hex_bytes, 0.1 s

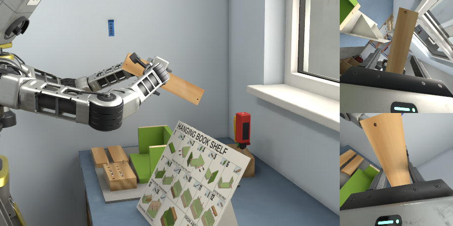R -67 229 1645, -11 12 99, 47 -87 15, 59. L -35 266 1711, 51 17 -84, 49 -86 12, 82. Base. Camera 613, -1 22 98, 100 3 0

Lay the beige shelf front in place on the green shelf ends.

7FD7E980F7E48198168D480080080080080080041E800800800
